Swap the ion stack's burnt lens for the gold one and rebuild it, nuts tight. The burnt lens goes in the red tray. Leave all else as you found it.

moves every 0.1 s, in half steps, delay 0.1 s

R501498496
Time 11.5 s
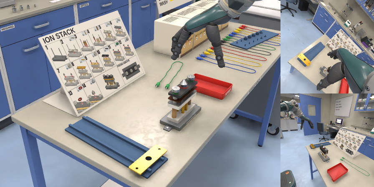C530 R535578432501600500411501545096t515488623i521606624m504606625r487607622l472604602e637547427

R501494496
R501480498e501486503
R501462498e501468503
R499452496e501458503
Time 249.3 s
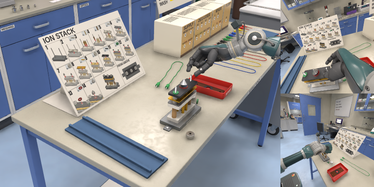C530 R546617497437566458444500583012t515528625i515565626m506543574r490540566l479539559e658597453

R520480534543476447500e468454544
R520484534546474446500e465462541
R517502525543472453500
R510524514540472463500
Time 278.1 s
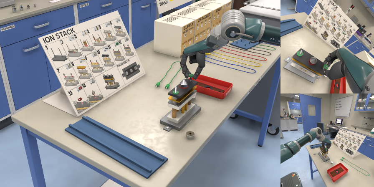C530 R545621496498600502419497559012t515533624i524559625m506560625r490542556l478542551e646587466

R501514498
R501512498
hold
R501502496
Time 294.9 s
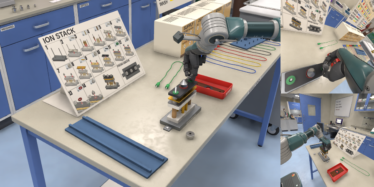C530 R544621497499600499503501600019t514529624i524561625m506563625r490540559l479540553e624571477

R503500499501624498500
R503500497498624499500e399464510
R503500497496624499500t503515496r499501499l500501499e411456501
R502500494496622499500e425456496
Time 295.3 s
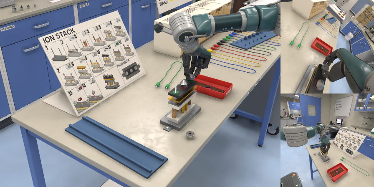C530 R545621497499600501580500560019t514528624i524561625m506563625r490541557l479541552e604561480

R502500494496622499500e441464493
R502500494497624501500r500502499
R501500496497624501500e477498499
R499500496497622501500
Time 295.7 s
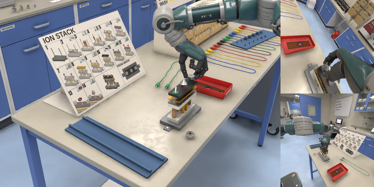C530 R545621497500600500597500474019t515528624i524561625m506563625r490543556l478542551e595557479

R499498496498622499500
R499500496497622501500
R499500496499622502500
R499498496499622502500
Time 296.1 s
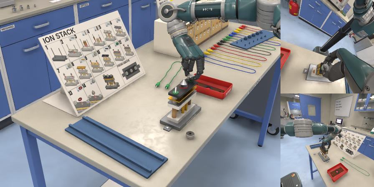C530 R545621497500600500540500409019t515529624i524561625m506563625r490543556l478542551e602561480

R499498496499624502500
R499498496499624502500
R499498497499622502500
R499498497499620502500
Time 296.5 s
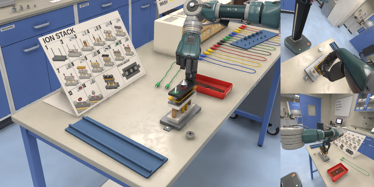C530 R544621496500600500453500412019t515529624i524561625m506563625r490543556l478542551e624570477

R499498497499618502500
R499498497497614501500
R499498497497606501500
R499498497499594502500e543538472
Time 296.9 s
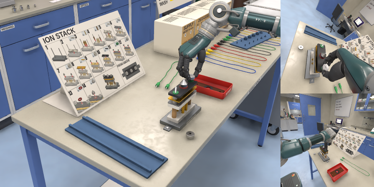C530 R544621497500600500403500476019t515529624i524561625m506563625r490543556l478542551e641580470

R499498497499558502500
hold
R499498497500504500500
hold
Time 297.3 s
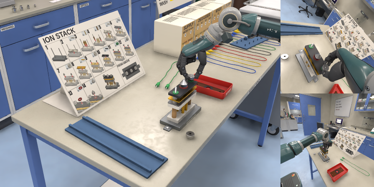C530 R544621497500600500401500511019t515528624i524561625m506563625r490543556l478542551e644584468

hold
R499498497500494500500t502511497i499495498m500496499
R499498497500486500500t500504499i499498499m500499499
R499498497501454498500t500499500i500501500m500501500
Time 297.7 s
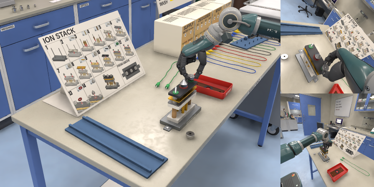C530 R544621497499600500400499509019t515528624i524561625m506563625r490543556l478542551e644583468

R501500496501422498500i500501500
R501500498501402498500t499499500i500502500m500502500
R501500498500390500500t499498500i500503500m500503500
R501500496500382500500t499496500i500504500m500504500
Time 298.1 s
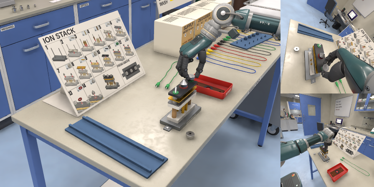C530 R544621497500600500411501454024t515526625i524564625m506565625r490543556l478542551e633575474

R501498496500380500500t500497500e394440532
R501498496500378500500t500499500i500504500r500500503l500499503
R501496496500378500500t500501500m500501500r500499504
R502498494501378498500r500496505l501497504
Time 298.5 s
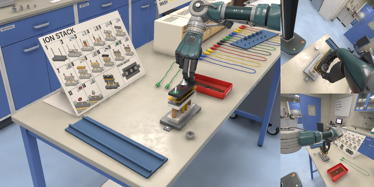C530 R544622497499600500479500402030t515523625i524568625m506568625r490543558l478541553e612565479

R503498497503376499500r500498505l501499504
R505498497503376499500r500500504l501499504e427476498
R503498497501378496500r500501503
R503498497501378496500r500500502l500500502e462474493
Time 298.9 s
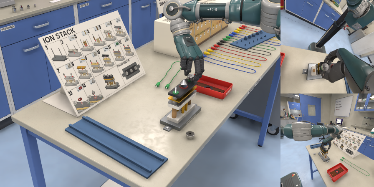C530 R544622497499600500563501422030t515524625i524569625m506569625r490541564l479539558e597560479

R503498497503378497500
R504498499503378499500r500499501e506478496
R503498499503378499500
R503498499503378499500r500500501
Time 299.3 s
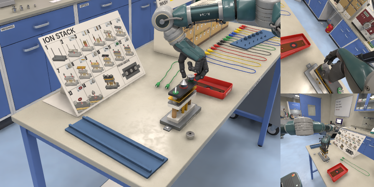C530 R545622497499600499600501500030t515524625i524569625m506569625r490540566l479539559e598556479

R501498498503378499500
R501498498503378499500e572518499
R499500496502380501500
R499500496502380501500e608570492
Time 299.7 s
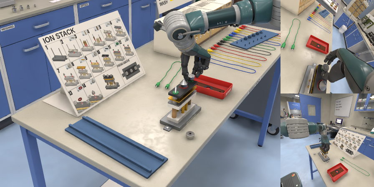C530 R544621497500600500562500578030t515524625i524569625m506569625r490540566l479539559e613560478

R499498497502378501500
R503498499502380501500
R501498496502382501500
R501498496502386501500e590558459
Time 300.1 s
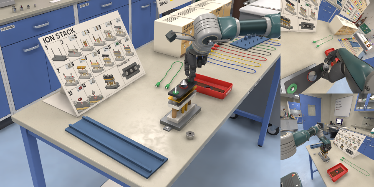C530 R544621497501600499479501598030t515524625i524569625m506569625r490540566l479539559e635577473

R501498498502394501500
R500498500501404503500
R500496500501436504500
R500498500499474504500
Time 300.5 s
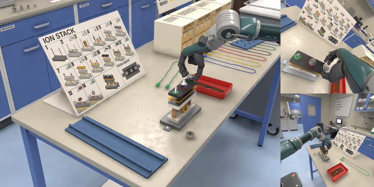C530 R544621497501600501419500558030t515524625i524569625m506569625r490540566l479539559e645582467

R501500498
hold
R501498496500500500500
hold
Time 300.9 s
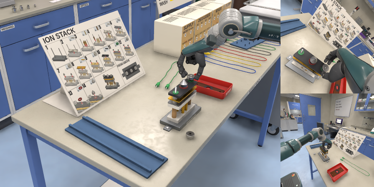C530 R544621497500600500415500553030t515524625i524569625m506569625r490540566l479539559e645582467

Rt500505500i500496500m500496501
R501500498t500506500i500495500
Rt500506500i500495500m500495500
Rt500500499i500495500m500494500
Rt500500499i500495500m500494500
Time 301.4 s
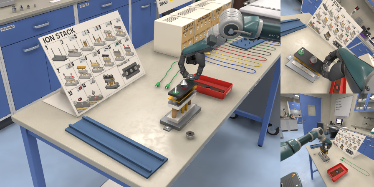C530 R544621497500600500415500553022t515526625i524563625m507563626r490540566l479539559e645582467

Ri500495500m500499500
R501500496500516500500t500506499i499499499m500498498
R501500496500552500500t501513498i499498499m500496498r500500498l500500498
R501500496498582499500t501514497i499497499m499495498r500500497l501500497
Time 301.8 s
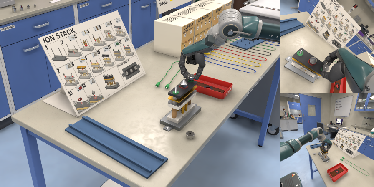C530 R544621497500600500425500567020t515527624i524562625m507562625r490540566l479539559e644581468

R501500498498600499500i499495499m499494498r500500497
R501500498500608500500t502512497i499494498m499492497r500500497l501501497
R503500499501614498500t502513497r500500497
R503500499499620497500t502514496m500491496r500500497l500500498e393446535
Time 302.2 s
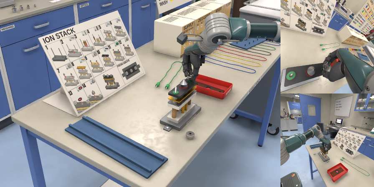C530 R544621497499600500492500600019t515528624i524561625m506562626r490540561l479540555e630574475

R503500499498624499500i499494498m500492497r500500497l500500498
R503498497499624497500l500500498
R503500497499622497500t502515496r500501497l500501498e401466511
R501500496499622497500e411454501
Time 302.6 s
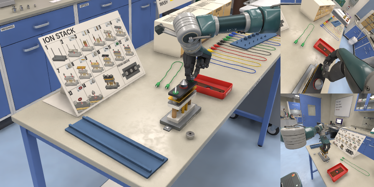C530 R544622497499600500573500568019t514528624i524561625m506562625r490540558l479540552e608565480

R502500494498624499500e423452495
R502498494498624499500r499501499l500501499e441464493
R502498494498622499500e460482495
R502498494497622501500
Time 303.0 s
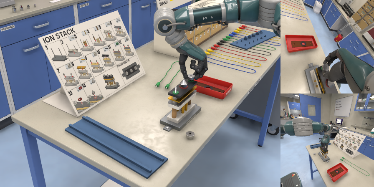C530 R545621497500600500599500485019t515528624i524561625m506562626r490542557l478541551e595557479

R500500494497622501500r500502499
R499500496497622501500e516516503
R499498496500622500500
R499498496500622500500
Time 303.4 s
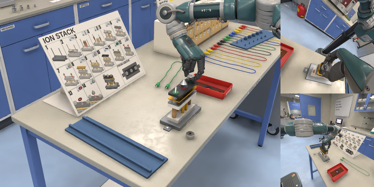C530 R545622497500600500550500413019t515528624i524561625m506562626r490543556l478542551e599560479

R499498496499622502500t501512497i499495498m500493497
R499498496499622502500t501510498i499496499m500494498
R499498496499622502500
R499498497499622502500
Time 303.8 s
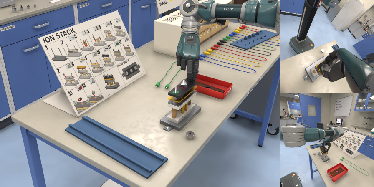C530 R544622496500600500464500407020t515527625i524561625m507562626r490543556l478542551e618567478

R499498497499620502500
R499498497499618502500
R499498497497614501500
R501498498497606501500
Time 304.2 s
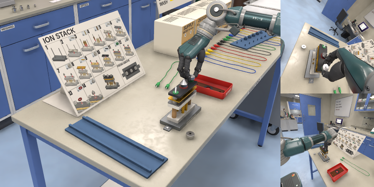C530 R544622496501600500406501467020t515527625i524561625m507562626r490543556l478542551e638579471

R501498498499594502500t501513496m499493497
R499498497499558502500t501515496i499495498e525522483
R499498497499522502500i499494498m499492497
Rt502512497i499496499m500493497
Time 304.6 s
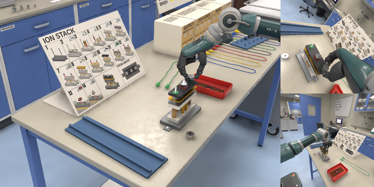C530 R544622497499600500401499511019t515528624i524561625m506562626r490543556l478542551e644583468

Rt502514496i499495498
Rt501511497i499496498m500494497
R501498498501496498500t500504499i500499499m500498499
R501498498501486498500t500499500i500501500m499501500
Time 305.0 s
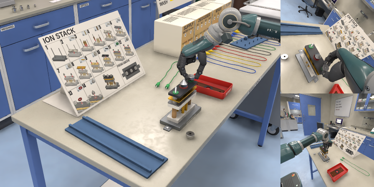C530 R544622497500600500401500510020t515527624i524561625m507562626r490543556l478542551e644583468

R501498498500454500500t500499500i500501500m499501500
R501498496500422500500t499499500i500502500m500502500
R501500496502402501500t499498500i500502500m500503500
R499500496502392501500t500496500i500505500m500506500r500499501l500499501
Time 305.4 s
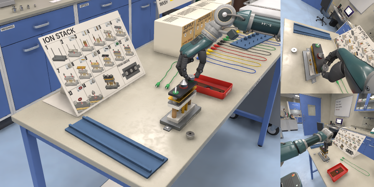C530 R544622497500600500407500462025t515525625i524564625m506565626r490543556l478542551e638578472

R501498496501384498500t500498500r500500503
R501498496501380498500t501500500i500504501r500499504l501498505
R501500496500378500500r500497505l501499504e388452525
R501500496502378501500t500501500r500498506l501498504
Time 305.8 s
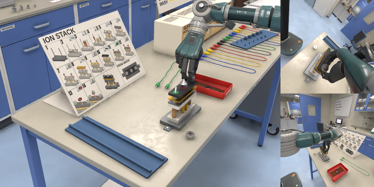C530 R544622496500600500468500405031t515523624i524569626m506569626r490541560l479540555e617567479

R503498497503378499500t500501500l501499503e396466509
R503500497503378497500r500500503
R503498497503378499500r500500502l500500502
R505500497503378499500e446480497
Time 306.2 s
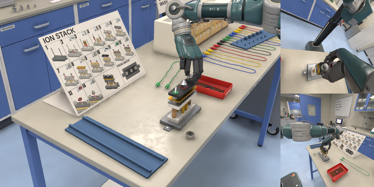C530 R544622496499600500554500416030t515524624i524569626m506569626r490540565l479538558e599562480

R504500499503378497500e462472493
R504498499503378497500l500501501
R503498499503378499500e503482497
R503498499504378499500
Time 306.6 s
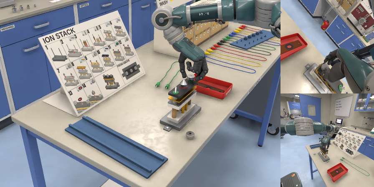C530 R545622496500600499599500489030t515524624i524569626m506569626r490540566l479539560e596557479

R503498499504378499500
R503498499503378499500e557506500
R500498500502378501500
R499500497502378501500
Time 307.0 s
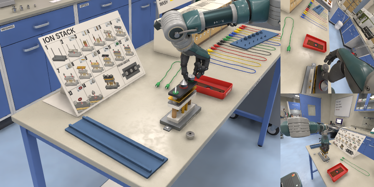C530 R545622497500600499571500571030t515524625i524569626m506569626r490540566l479539560e608558479

R499500496502380501500e608572492
R499498496502380501500
R501498498502380501500
R499498497502382501500
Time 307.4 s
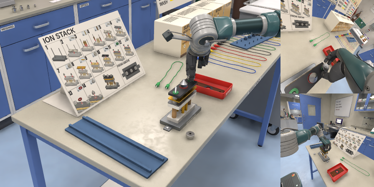C530 R544622497501600499490501599030t515524624i524569626m506569626r490540566l479539560e630573475

R499498497501386503500e590556459
R501498498501394503500
R503498499501404503500
R501496498501436504500
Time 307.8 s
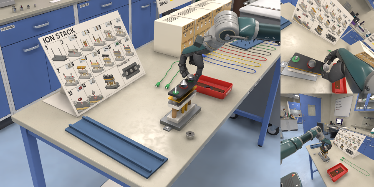C530 R544622497501600500423501563030t515524624i524569626m506569626r490540566l479539560e644581468

R500496500501472504500
R501498498499494502500
hold
hold
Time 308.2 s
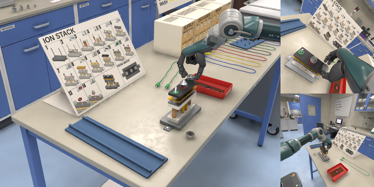C530 R544621497500600500415500553030t515524624i524569626m506569626r490540566l479539560e646582467

hold
Rt500505500i500494500m501495500
Ri500493500m501494500
Rt500505500i500493500m500494500
Rt500500499i500493500m500494500
Ri499498499m500494499
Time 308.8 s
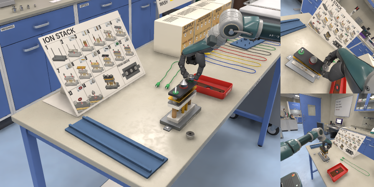C530 R544621497500600500416500554022t515527625i524563626m506564626r490540566l479539560e646582467

Rt500506498i499496498m500498498
Rt501513498i499494498m499497498r500500498l500500498
R501498496t501514497r500500497l501500497
R501498498500514500500r500500497e500506500
